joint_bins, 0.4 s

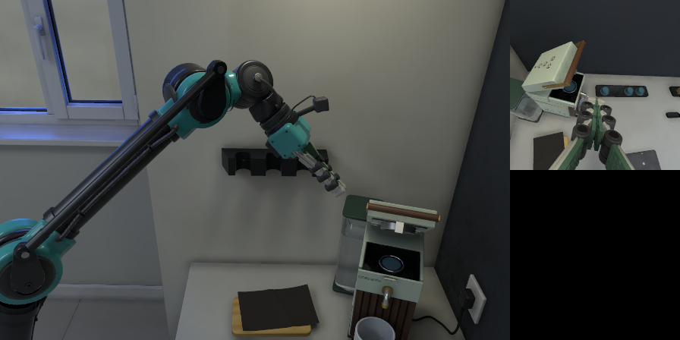R joints -32 19 56 -35 62 54, 867 222 496, 67 -17 -72, -23 -97 2, 0. Camera 729 -534 983, -2 86 -51, 100 2 0

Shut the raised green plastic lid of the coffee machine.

119 161 137 93 123 159 1
